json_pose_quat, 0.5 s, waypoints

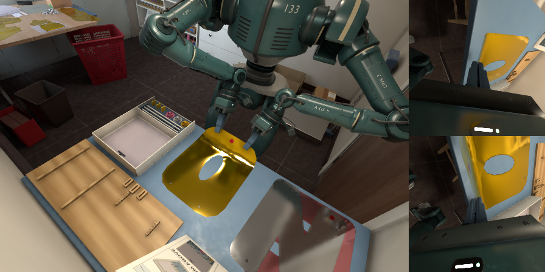R 296 -34 825, 55 4 -83, 83 -13 54, 2. L 318 94 824, 51 -26 -82, 82 -14 55, 2. Base. Camera 820 120 1371, -63 -25 -74, -45 89 8
{"right": {"position": [0.296, -0.034, 0.825], "rotation": [0.175, 0.717, 0.634, 0.232], "gripper": 0.002}, "left": {"position": [0.318, 0.094, 0.824], "rotation": [0.272, 0.745, 0.596, 0.122], "gripper": 0.002}, "base": [0.000, 0.000, 0.000]}

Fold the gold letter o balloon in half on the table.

{"right": {"position": [0.311, -0.036, 0.859], "rotation": [0.139, 0.731, 0.637, 0.200], "gripper": 0.005}, "left": {"position": [0.333, 0.091, 0.858], "rotation": [0.237, 0.753, 0.607, 0.095], "gripper": 0.005}}
